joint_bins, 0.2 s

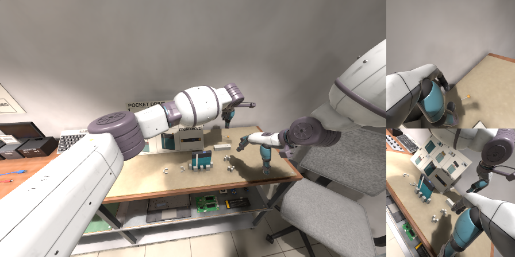R joints 3 147 -23 140 151 19 -24, 491 -368 142, 0 0 -100, 97 23 0, 119, tips 21 -14 152, 30 130 154, 6 130 154. L joints 105 -8 -85 69 49 -73 59, 760 -376 142, -1 1 -100, -93 36 1, 18, tips 24 -31 133, 25 -85 135, 8 -54 93. Torso joints 473. Camera 203 -23 588, 77 -21 -61, -26 -97 0

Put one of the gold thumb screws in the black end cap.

127 128 128 128 128 129 128 255 128 128 128 128 128 128 128 128 128 120 116 124 101 127 144 115 30 128 129 128 128 130 128 128 128 128 129
